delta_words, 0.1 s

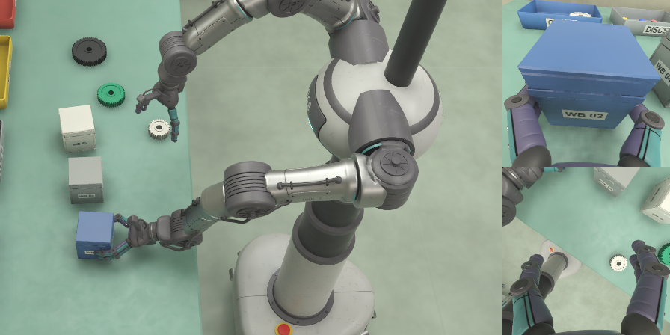R -38 1228 922, -18 97 -19, -73 0 69, 82, tips 0 -47 96, 8 46 97, -8 46 97. L -133 1383 748, -95 31 -1, -1 0 100, 60, tips 0 35 96, 8 -36 97, -8 -36 97. Camera 1415, 10 82 56, 99 -12 0

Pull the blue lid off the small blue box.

R right 0 close 1t500501500i500500501m500500501 L close 14t500460486i500536491m500536491
